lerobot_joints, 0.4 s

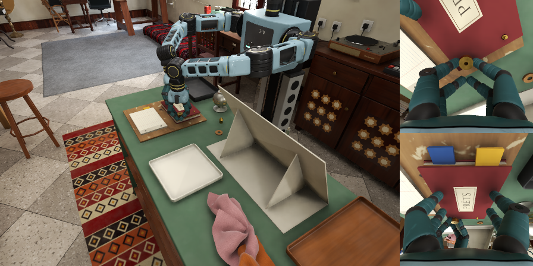R joints 91 25 -102 76 -69 62 42, 538 -25 57, -2 40 -92, -100 -4 0, 80, tips 19 -48 131, 19 48 131, -19 48 131, -19 -48 131. L joints 91 16 -101 60 -84 81 -168, 581 100 51, 0 0 -100, -86 52 0, 18, tips 19 16 131, 19 -18 131, -19 -8 128, -19 8 127. Torso joints 624. Base. Camera 890 887 621, -36 -70 -62, -89 46 0
{"right_j1.pos": 91.0, "right_j2.pos": 25.2, "right_j3.pos": -101.7, "right_j4.pos": 76.5, "right_j5.pos": -69.0, "right_j6.pos": 62.1, "right_j7.pos": 42.5, "right_grip.pos": 72, "right_thumb_x.pos": 18.6, "right_thumb_y.pos": -48.1, "right_thumb_z.pos": 131.4, "right_index_x.pos": 18.6, "right_index_y.pos": 48.2, "right_index_z.pos": 131.3, "right_middle_x.pos": -18.6, "right_middle_y.pos": 47.5, "right_middle_z.pos": 131.3, "right_ring_x.pos": -18.6, "right_ring_y.pos": -48.1, "right_ring_z.pos": 131.0, "left_j1.pos": 91.0, "left_j2.pos": 16.1, "left_j3.pos": -100.9, "left_j4.pos": 59.7, "left_j5.pos": -83.7, "left_j6.pos": 81.3, "left_j7.pos": -168.0, "left_grip.pos": 16, "left_thumb_x.pos": 18.9, "left_thumb_y.pos": 16.4, "left_thumb_z.pos": 130.6, "left_index_x.pos": 18.6, "left_index_y.pos": -17.6, "left_index_z.pos": 130.9, "left_middle_x.pos": -18.6, "left_middle_y.pos": -7.8, "left_middle_z.pos": 127.5, "left_ring_x.pos": -18.6, "left_ring_y.pos": 8.0, "left_ring_z.pos": 127.5, "t1.pos": 624.2, "forward.pos": 0.0, "left.pos": 0.0, "turn_left.pos": 0.0}

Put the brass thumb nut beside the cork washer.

{"right_j1.pos": 90.2, "right_j2.pos": 25.1, "right_j3.pos": -101.8, "right_j4.pos": 76.1, "right_j5.pos": -69.0, "right_j6.pos": 61.5, "right_j7.pos": 42.0, "right_grip.pos": 69, "right_thumb_x.pos": 19.2, "right_thumb_y.pos": -47.7, "right_thumb_z.pos": 131.5, "right_index_x.pos": 18.6, "right_index_y.pos": 45.8, "right_index_z.pos": 131.7, "right_middle_x.pos": -18.6, "right_middle_y.pos": 47.6, "right_middle_z.pos": 130.9, "right_ring_x.pos": -18.6, "right_ring_y.pos": -48.5, "right_ring_z.pos": 130.9, "left_j1.pos": 93.2, "left_j2.pos": 18.1, "left_j3.pos": -104.0, "left_j4.pos": 64.3, "left_j5.pos": -81.4, "left_j6.pos": 79.5, "left_j7.pos": -134.8, "left_grip.pos": 3, "left_thumb_x.pos": 18.9, "left_thumb_y.pos": 11.6, "left_thumb_z.pos": 129.6, "left_index_x.pos": 18.6, "left_index_y.pos": -9.2, "left_index_z.pos": 127.9, "left_middle_x.pos": -18.6, "left_middle_y.pos": -10.0, "left_middle_z.pos": 128.0, "left_ring_x.pos": -18.6, "left_ring_y.pos": 10.1, "left_ring_z.pos": 128.0, "t1.pos": 623.5, "forward.pos": 0.0, "left.pos": 0.0, "turn_left.pos": 0.0}
